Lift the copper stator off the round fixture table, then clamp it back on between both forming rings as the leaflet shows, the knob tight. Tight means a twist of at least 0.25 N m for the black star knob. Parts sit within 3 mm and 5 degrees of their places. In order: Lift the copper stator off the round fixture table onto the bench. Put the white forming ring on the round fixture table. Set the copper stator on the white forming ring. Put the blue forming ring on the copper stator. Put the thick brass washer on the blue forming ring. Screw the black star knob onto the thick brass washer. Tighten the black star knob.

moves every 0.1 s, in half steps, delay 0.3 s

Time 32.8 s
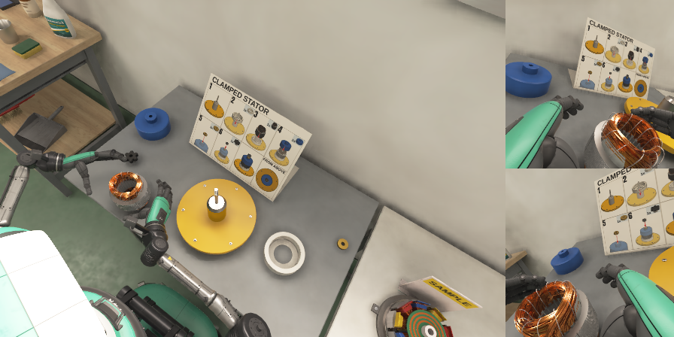C558 R431709343429550550555495583096t515471613i521622614m504623614r487623611l471619590e517704246 L401709361574550455445505416096t515529613i521378614m504377615r487376611l471381590e338707283

Rm500490506r500491506l501488510
Rt501504502r500491505
hold
hold
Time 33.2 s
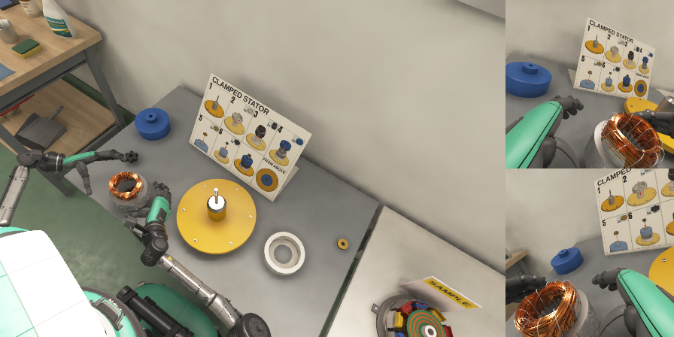C558 R431709343429550550555495583096t514483621i521610622m504613622r487616617l471614595e517704246 L401709361574550455445505416096t515529613i521378614m504377615r487376611l471381590e338707283

R513486496498502500500t500506502i500490502m500494500r500493500l500495503
R528470491498504500500t500511502i500484502m500488500r500488500l500491505
R547452486496508499500t500511501i500485501r500488500
R560440482496510499500t500512500i500490500m500489500r500488500l501492504e542468491
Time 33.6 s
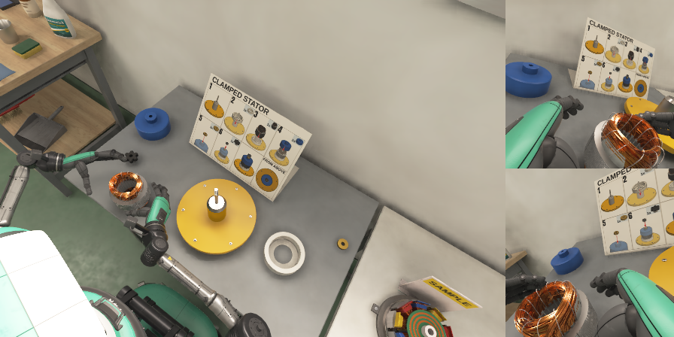C558 R431709343429550550555495583096t515487623i521606624m504607626r487607622l472605602e517704246 L401709361574550455445505416096t515529613i521378614m504377615r487376611l471381590e338707283

R569428480494510499500t499509500i500491500m500488500r500488500l501490503
R575422479494510499500t499511500i500490500m500488500r500488500l501490502
R577420477494510499500t500511500i500490500m500488500r500488500l500490501
R577418477494510501500t500510500i500490500m500488500r500488500l500489500e548450484
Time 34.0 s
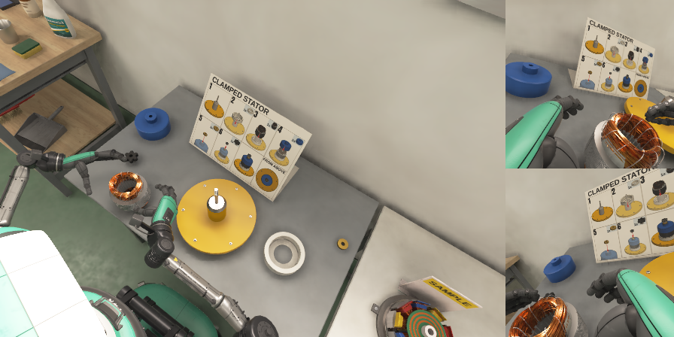C558 R440700340432551552559497580076t516500625i521589626m504594626r487594622l472596607e523700244 L401709361574550455445505416096t515529613i521378614m504377615r487376611l471381590e338707283

R577418477494510501500t500509500i500494500m500488500r500488500l500487500e546446484
R577418479494510499500t500509500i500493500m500495500r500495500l500494500e542448483
R577420479494510499500t500509500m500495500r500496500l500495500e538448480
R577420477494512499500t501509498i500491498m500496499
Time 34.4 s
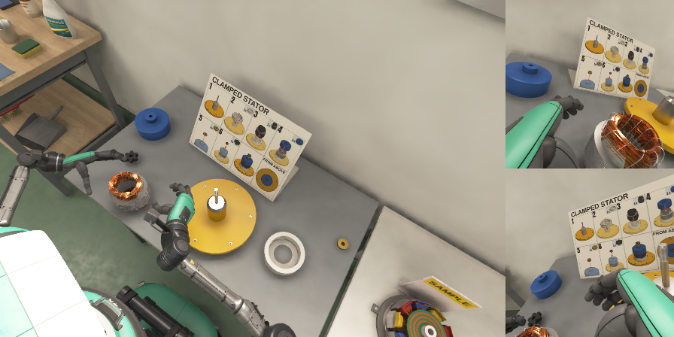C558 R457683335436553555565500576050t515513625i521577626m504579626r487578622l473582609e533691241 L401709361574550455445505416096t515529613i521378614m504377615r487376611l471381590e338707283

R581424476494512501500t500501500i500499500m500497500
R586432475492512501500t500501500i500501500 L500500500
R594448472492512499500
R601466469492514499500
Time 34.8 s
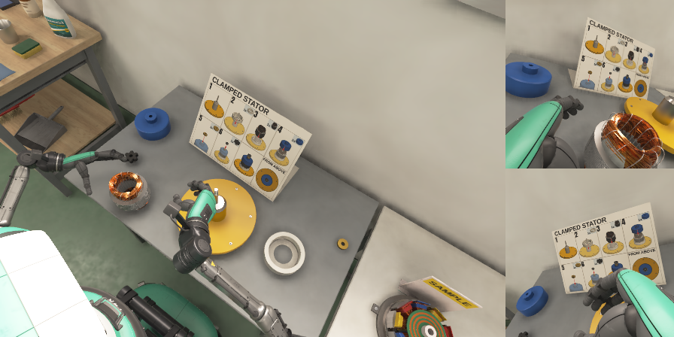C558 R473666330441556558571503570032t515523624i521569626m504571625r487571622l473573609e541680237 L401709361574550455445505416096t515529613i521378614m504377615r487376611l471381590e338707283

R603494469492514501500e519474416
R601522469492514501500
R595544470492514499500
R586562473494512499500
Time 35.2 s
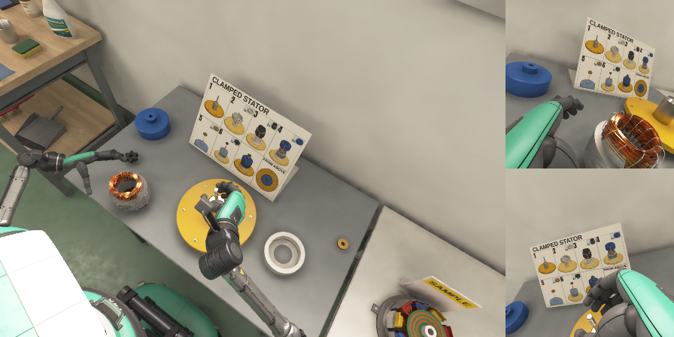C558 R493655324446560560578507563031t515524624i521570626m504570626r487570622l473573609e547672226 L401709361574550455445505416096t515529613i521378614m504377615r487376611l471381590e338707283

R579572475494512499500
R578576475494512499500
R575578477494512501500
R575578477494512501500
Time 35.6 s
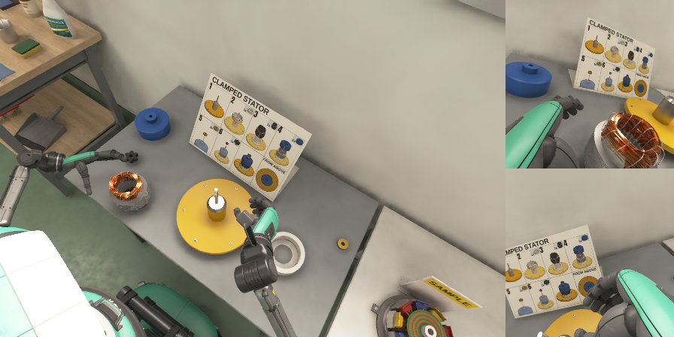C558 R514664318452563561583510554031t515524624i521570626m504570626r487570622l473573609e548669204 L401709361574550455445505416096t515529613i521378614m504377615r487376611l471381590e339707283

R576578475494510499500
R576578475492510499500
R576578475492512499500
R573578476494512499500
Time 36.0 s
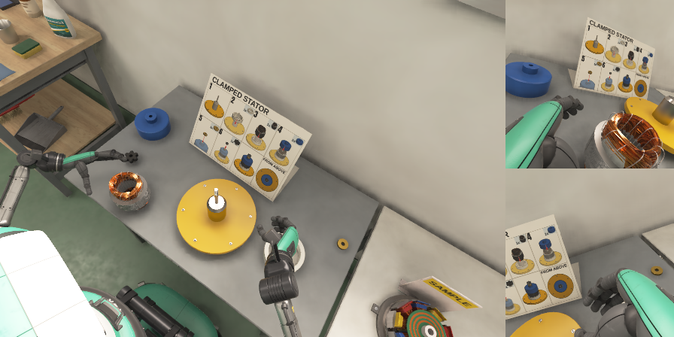C558 R530680313457565562587513547031t515524624i521570626m504570626r487570622l473573609e545662189 L401709361574550455445505416096t515529613i521378614m504377615r487376611l471381590e338707283

R571574478494512499500
R565568479494510499500
R549552484496508499500
R535536488498506500500
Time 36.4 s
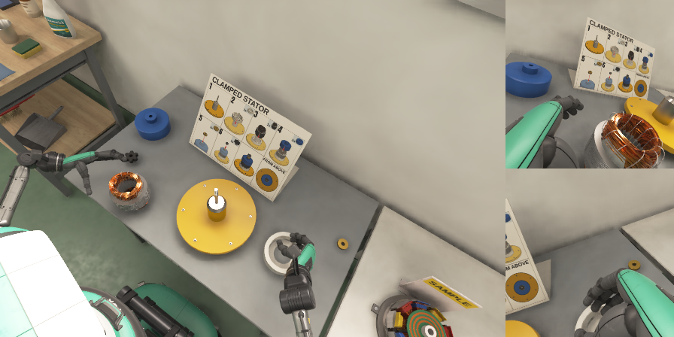C558 R547697308462569562591514539031t515524624i521570626m504570626r487570622l473573609e543656183 L401709361574550455445505416096t515529613i521378614m504377615r487376611l471381590e338707283

R517518493
hold
hold
hold
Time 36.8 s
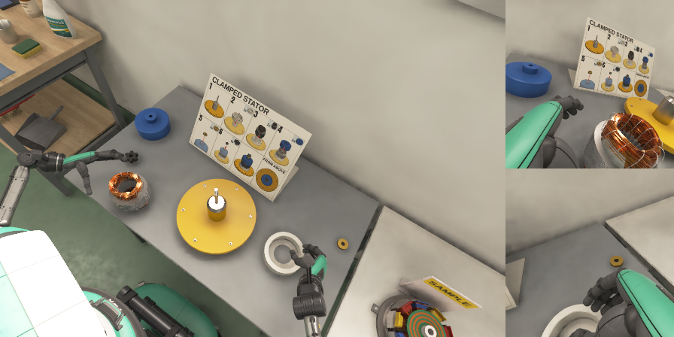C558 R558709304466570562593516534031t515524624i521570626m504570626r487570622l473573609e543657182 L401709361574550455445505416096t515529613i521378614m504377615r487376611l471381590e338707283

hold
R506502509
R513508517
R522516524
R525522529498500500500
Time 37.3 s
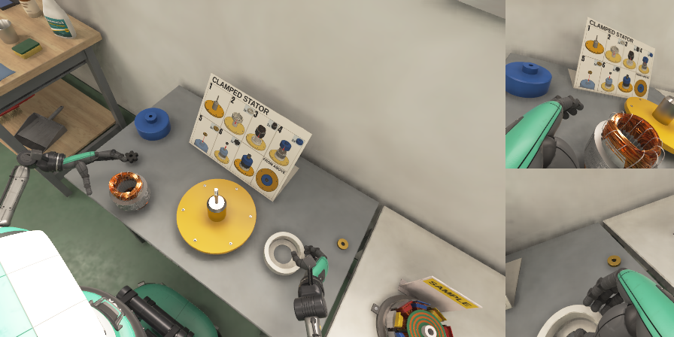C558 R559710304466570562593515533031t515524624i521570626m504570626r487570622l473573609e543657182 L401709361574550455445505416096t515529613i521378614m504377615r487376611l471381590e338707283

R518528524
R510530514e501522516
R503532505
R500532502
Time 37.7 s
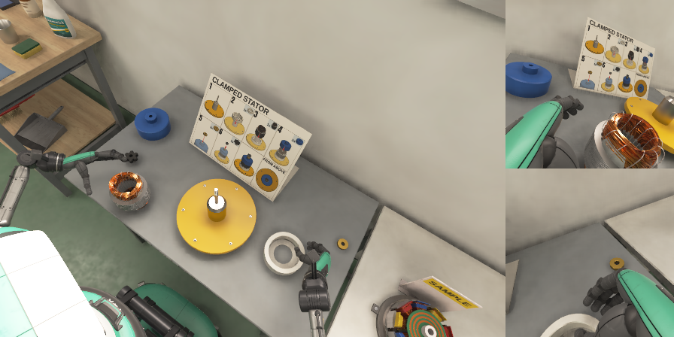C558 R563713309466571562593516533031t515524624i521570626m504570626r487570622l473573609e544665187 L401709361574550455445505416096t515529613i521378614m504377615r487376611l471381590e338707283

R498532500
R500524500t500503500i500497500m500497500r500497500l500497500
R500514500t500505500i500494500m500494500r500495500l500495500
R498508500t500505500r500495500l499495500
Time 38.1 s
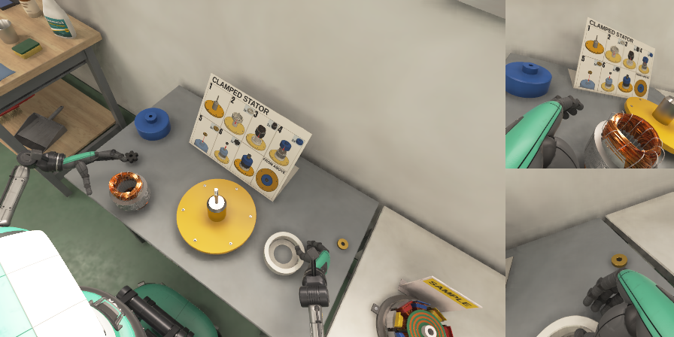C558 R564720311466571562593516533031t515524624i521570626m504570626r487570622l473573609e544670189 L401709361574550455445505416096t515529613i521378614m504377615r487376611l471381590e338707283

R498506500500500502500t500505500i500494500m500494500r500495500l498495500
R498506500t500504500i500494500m500494500r500495500l498495500
Rt500499500i500494500m500494500r500495500l498495500
Rt500499500i500494500m500494500r500495500l498496500
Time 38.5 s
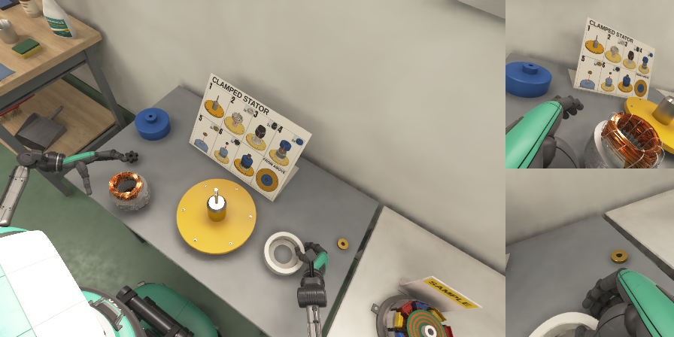C558 R564723311467571562593515533022t515528625i521565626m504565626r488566621l474569609e543671190 L401709361574550455445505416096t515529613i521378614m504377615r487376611l471381590e339707283

Ri500494500m500494500r500496500l498496501
Ri500494500m500494500r500496500l498496501
Ri500493500m500499500r500496500l498496500
Rt501511497i500495498m500497498r500492500l498492500
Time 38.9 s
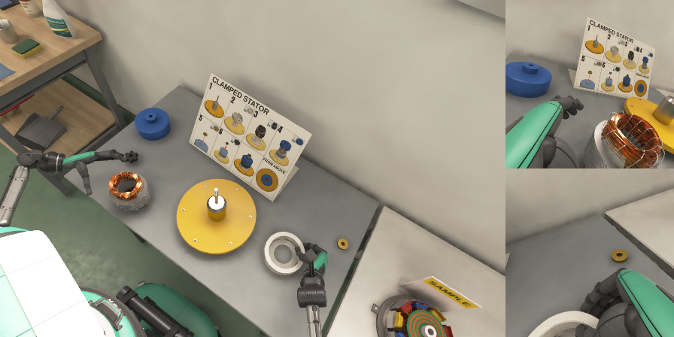C558 R564723311466571562593515533014t515529625i521559626m504558626r488560621l474563609e543671190 L401709361574550455445505416096t515529613i521378614m504377615r487376611l471381590e339707283

Rt502521494i499492496m500496497
Rt502529490i499489494m500493496
Ri499488494r500497499
Rt502528490i499486494m501492497r501496498l499499500
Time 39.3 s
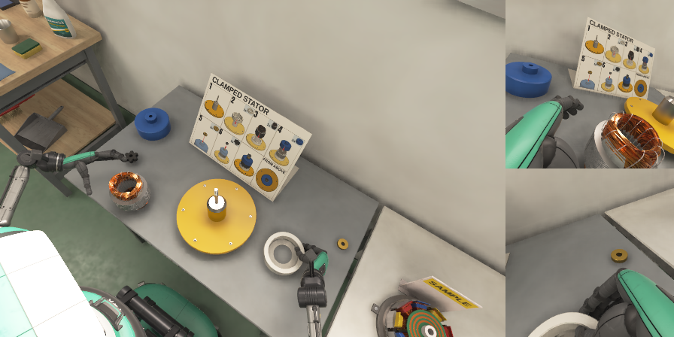C558 R564723311466571562593515533011t515528625i521553626m504555626r488554621l474557609e543671190 L401709361574550455445505416096t515529613i521378614m504377615r487376611l471381590e339707283

hold
Rl500499500
R498500500m500492496
R498492500
R498478500t502527489l499499500
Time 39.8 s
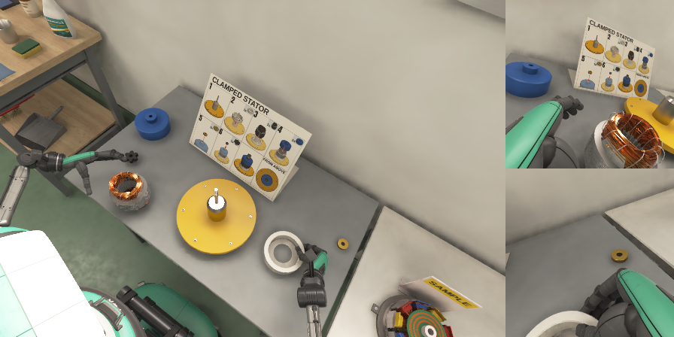C558 R564723311466571562593515533008t515531625i519554625m505554626r488552622l473552609e543671190 L401709361574550455445505416096t515529613i521378614m504377615r487376611l471381590e338707283

R497460504
R493446505
R484438509500498502500
R475434516500496502500
R466424520500494502500
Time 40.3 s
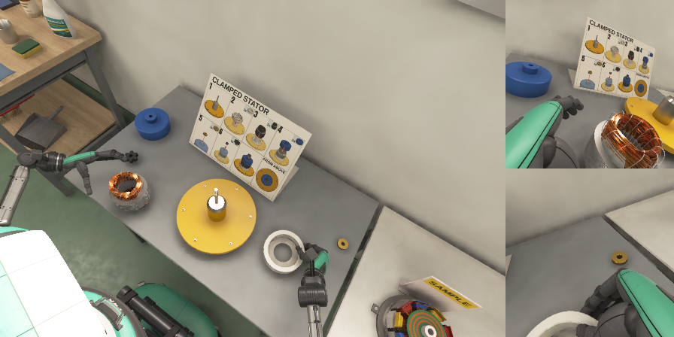C558 R564720311466571562593516533008t515531625i519553625m504554626r488553622l473551609e544670189 L401709361574550455445505416096t515529613i521378614m504377615r487376611l471381590e338707283

R459412525500494502500
R454406528500492500500
R452406528500492500500
R454406528502492502500t503527490i501487495m501493497
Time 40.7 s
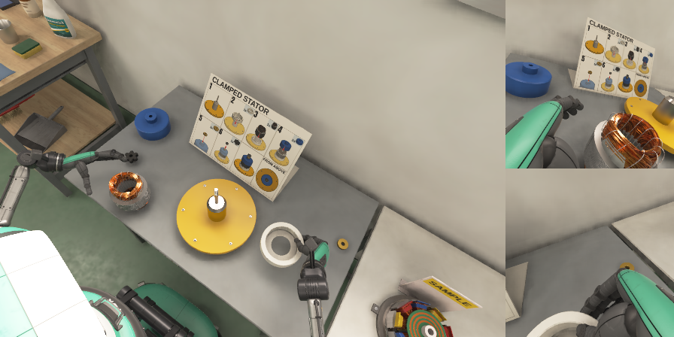C558 R559706314465571561592516535008t514531625i519553625m504554626r488553622l472550609e545668190 L401709361574550455445505416096t515529613i521378614m504377615r487376611l471381590e338707283

R452406528502492502500
R450408530500492502500e512502561
R445412533500492502500
R441418536500492502500
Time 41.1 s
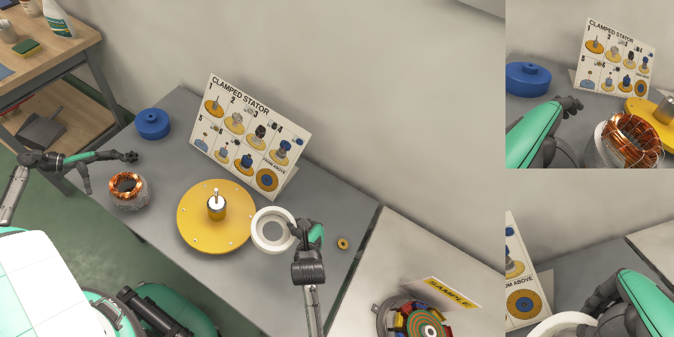C558 R549686320462571559590515540008t515531625i520553625m504554626r488553622l472550609e546669198 L401709361574550455445505416096t515529613i521378614m504377615r487376611l471381590e338707283

R436426539500490502500
R427438544500490502500i498489495
R418452549500488502500
R414472552500488502500
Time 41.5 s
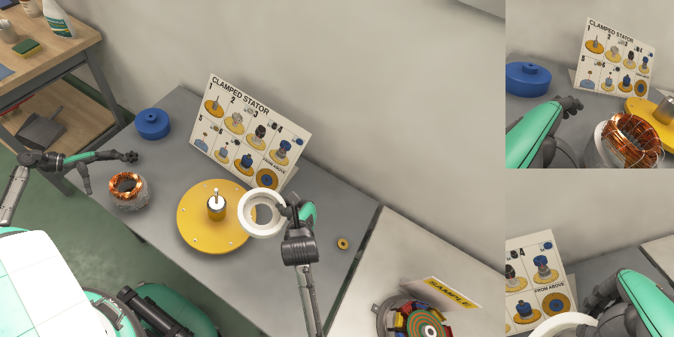C558 R537667327458571557588516545008t515530625i522553625m505555626r488554622l472550609e548670213 L401709361574550455445505416096t515529613i521378614m504377615r487376611l471381590e338707283

R412490551500486500500e483494572
R416504548500488500500
R428514540502490502500t504527489r501494497
R455536525502494502500
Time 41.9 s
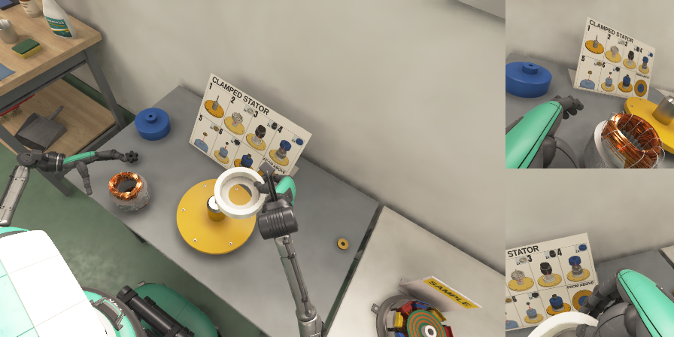C558 R520658337453571553584516552008t515531625i522553625m505555626r488554622l472550609e547669232 L401709361574550455445505416096t515529613i521378614m504377615r487376611l471381590e338707283

R482556509
R498566500
R500568498
R500568498
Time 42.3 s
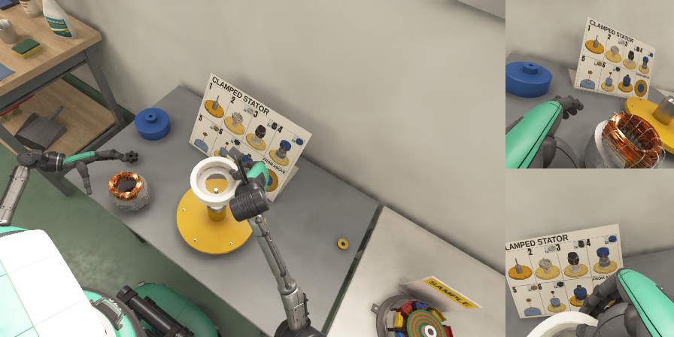C558 R505662346450571549580516559008t515531624i522553625m505554626r488553622l472550609e543670242 L401709361574550455445505416096t515529613i521378614m504377615r487376611l471381590e338707283

R500564498
R498552498e499516482
R498536498
R500518498
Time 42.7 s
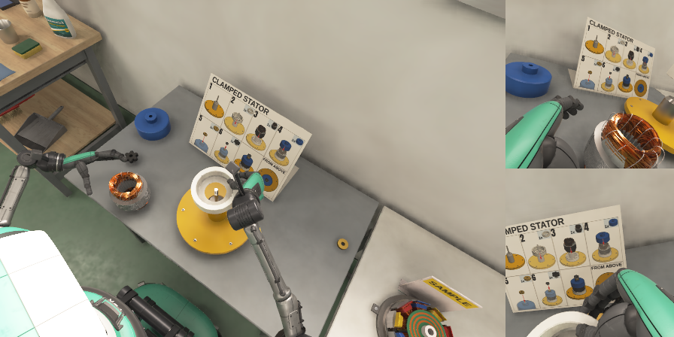C558 R505676346449571550580516559008t515531624i522553625m505554626r488553622l472550609e542678238 L401709361574550455445505416096t515529613i521378614m504377615r487376611l471381590e338707283

R500504498498500502500
hold
hold
hold
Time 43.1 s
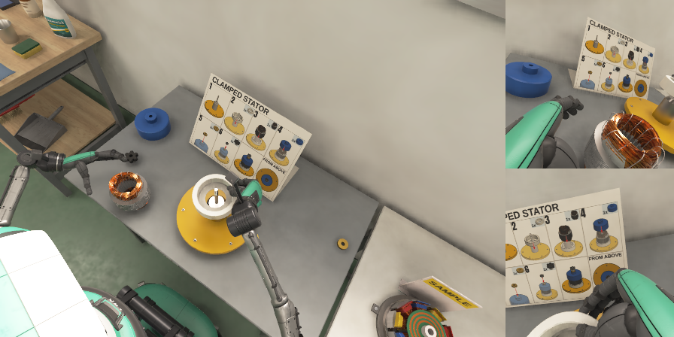C558 R505685346450571550580516559008t515530624i522553625m505554626r488553622l472550609e542681235 L401709361574550455445505416096t515529613i521378614m504377615r487376611l471381590e338707283

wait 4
R500504498498500500500
R503512496496500499500
R503516494496500499500
R503516494496500499500
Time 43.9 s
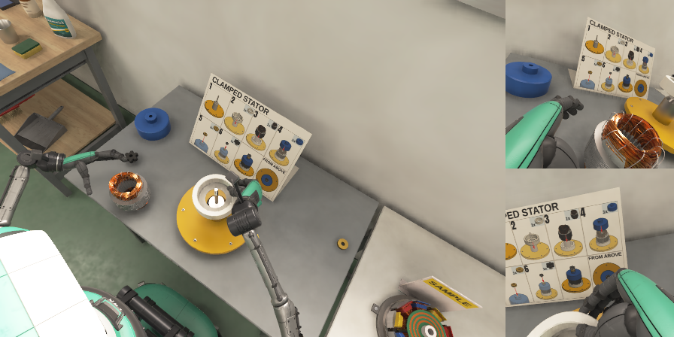C558 R505685346449571549579516559008t515531624i522553625m505554626r488553622l472550609e542680235 L401709361574550455445505416096t515529613i521378614m504377615r487376611l471381590e338707283

R501518496
R500518498t505527490r500494497
R500518500
R500518500
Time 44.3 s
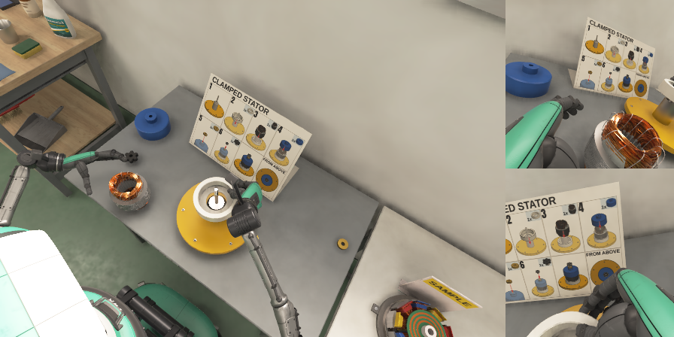C558 R505688345450573548580516558008t515531624i522553625m505554626r488553622l472550609e542681234 L401709361574550455445505416096t515529613i521378614m504377615r487376611l471381590e338707283

R498522500
R500528498
R498540498
R498550500
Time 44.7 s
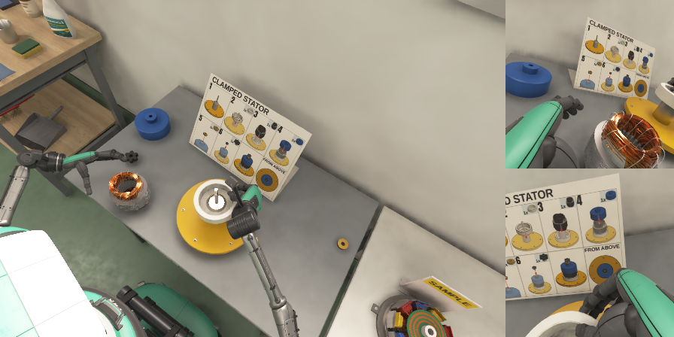C558 R505693345450573547580516558008t516531624i522553625m505554626r487552621l472550609e541683233 L401709361574550455445505416096t515529613i521378614m504377615r487376611l471381590e338707283

R498552500e496514487
R498548498e496510487
R498536498e495510491
R498526500e497508493
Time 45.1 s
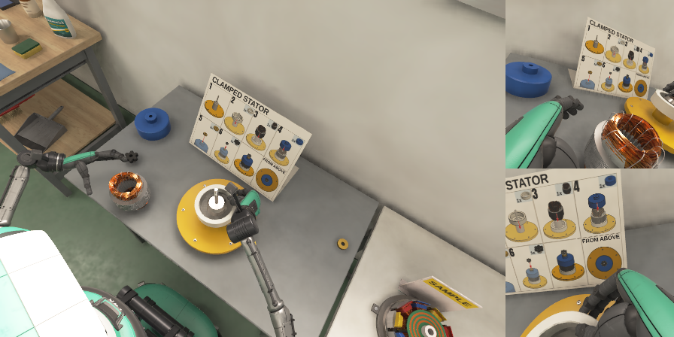C558 R506701345450573547580516558008t516531624i522553625m505554626r487552621l472550609e540686231 L401709361574550455445505416096t515529613i521378614m504377615r487376611l471381590e338707283

R498520500
R498516500
R498510498
hold
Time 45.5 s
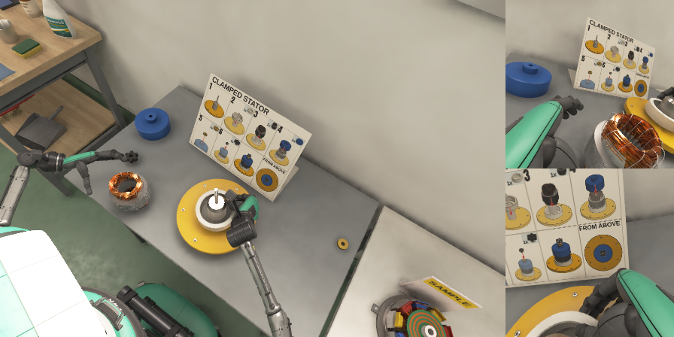C558 R506710345450573547580516558008t516531624i522553625m505554626r487552621l472550609e539688229 L401709361574550455445505416096t515529613i521378614m504377615r487376611l471381590e338707283

hold
R498498500500500500500t502520493i499491496m500495497r501496498
R498498498t501507498i499497499m500498499r500499499
Rt500499500i500501500m500501500r500501500l500501500
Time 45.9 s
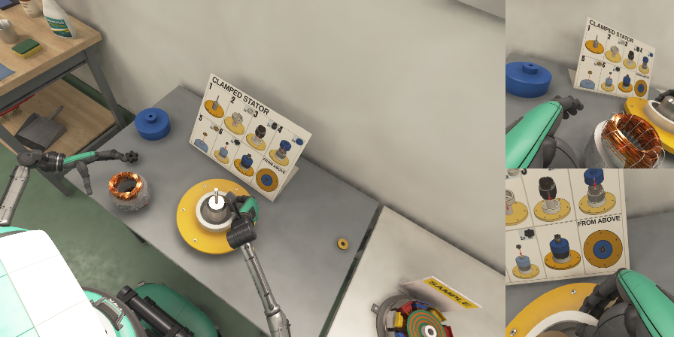C558 R506713345450573547580516558008t516531624i522554625m505555626r487552621l472550609e539689228 L401709361574550455445505416096t515529613i521378614m504377615r487376611l471381590e338707283

Rt500498500i500501500m500501500r500501500l500502500
Rt500498500i500501500m500501500r500502500l500503500
Rt500498500i500502500m500502500r500502500l500503500
Rt500495500i500507500m500507500r500508500l500506500
Rt500496500i500510499m500510499r500510500l500510500
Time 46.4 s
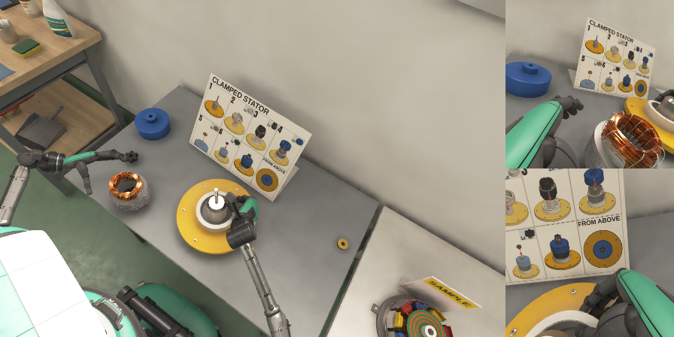C558 R506713345450573548580516558012t516529624i522556626m505557626r487554621l473552609e539689228 L401709361574550455445505416096t515529613i521378614m504377615r487376611l471381590e338707283

Rt499500500i500508499m500508499r500509500
R502498500i500504500m499503500r500506501l499509500
R500488500t499502500m499500500r501504501l499506500
R500476500i499499500r501503501l499507500
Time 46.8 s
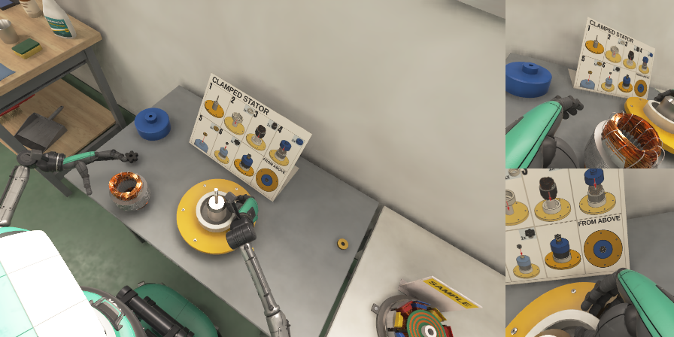C558 R505712345450573547580516558023t516526624i522564625m505565626r487562621l473559609e539689228 L401709361574550455445505416096t515529613i521378614m504377615r487376611l471381590e338707283

R500458500t500501500m500499500r500501500l500503500
R503446492
R514452468r500499500
R524464443l500499500
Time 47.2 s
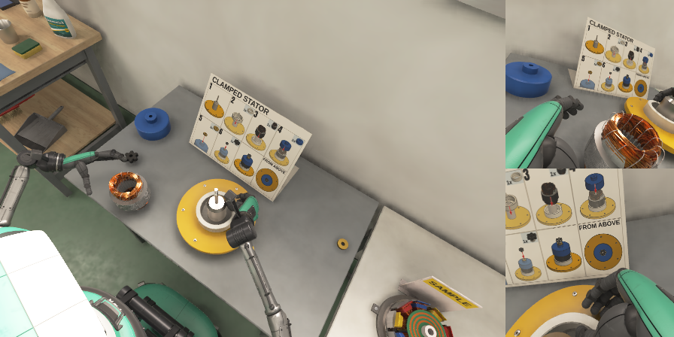C558 R505709345450573548580516558022t515528624i521566625m504566625r488567622l472568609e539688229 L401709361574550455445505416096t515529613i521378614m504377615r487376611l471381590e338707283

R528474432
R528476434
R521484449e516468442
R514490466
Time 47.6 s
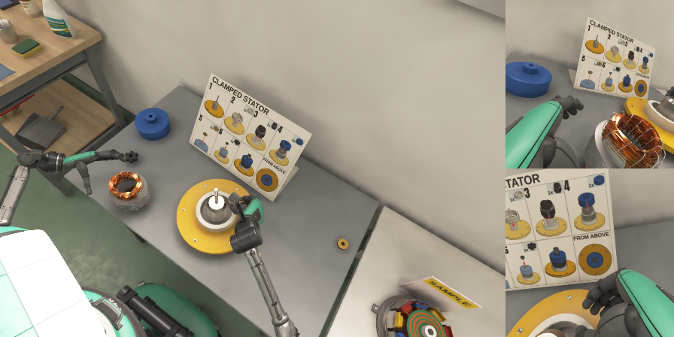C558 R509700337451573548580516558022t515528624i521565625m504565626r488566622l472568609e542684224 L401709361574550455445505416096t515529613i521378614m504377615r487376611l471381590e338707283

R507494483
hold
hold
hold
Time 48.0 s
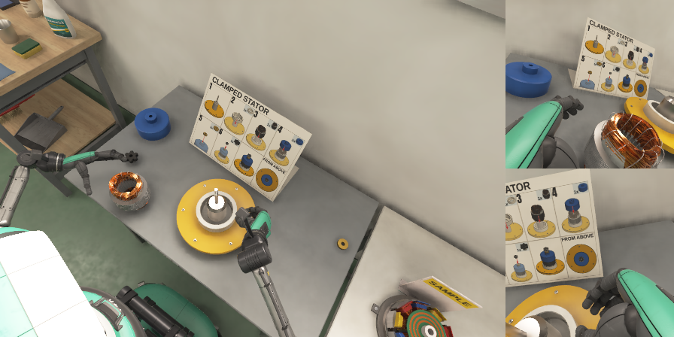C558 R513697327451573548580516558022t515528624i521565625m504565626r488566622l472568609e546678211 L401709361574550455445505416096t515529613i521378614m504377615r487376611l471381590e338707283

hold
Ri500501500
Rt500493501i501510501m500504500r500501500
Rt499472501i501532498m500521500r499512501l499505500
Rt499452494i501549490m500540496r499529500l498517499
Rt500445483i500551483m500552488r500548492l495537492
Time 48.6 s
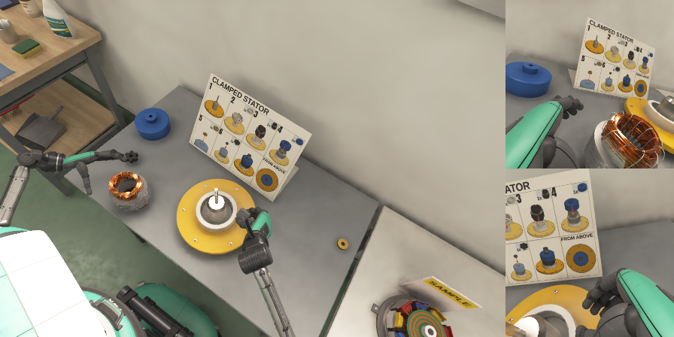C558 R513697327450573547580516558022t515528624i521566625m504565626r488566622l472568609e546678211 L401709361574550455445505416096t515529613i521378614m504377615r487376611l471381590e338707283

Rt500461482m500543485r501551483l498545482
Rt500480486i499518489r501534485l498534481
R500500500t501493493m500512491l501518486
Rr500507495l502507493
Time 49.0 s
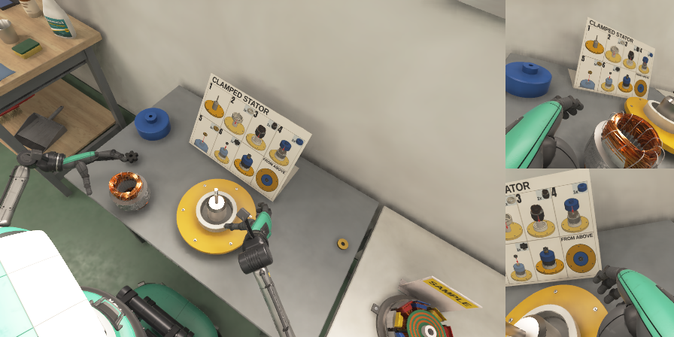C558 R513697327450573547580516558096t514484621i522612618m504603623r487594622l470586608e546678211 L401709361574550455445505416096t515529613i521378614m504377615r487376611l471381590e338707283

R498498502t501503503i500496503m500496503r500498502l503501498
R491490505502498500500t500505505i500494505m500496504r500495504
R484478511504498501500t500505505m500496504r500495504l501499501
R468460521506496501500t500504503r500497502
